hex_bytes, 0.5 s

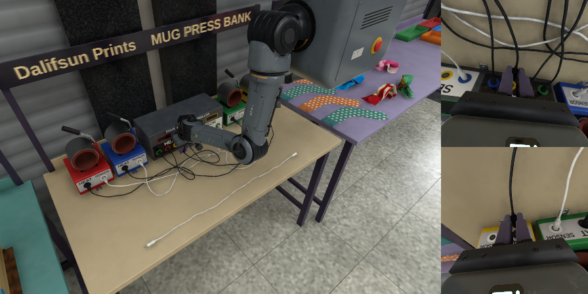R 234 877 1295, -16 97 20, -79 0 -61, 13. L -178 877 975, -21 94 28, -79 0 -61, 13. Base. Camera 1730, 0 66 75, 100 0 0

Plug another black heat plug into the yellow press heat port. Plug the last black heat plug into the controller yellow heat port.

735800852800800800FFF7207FD88180680181DFFF800800800
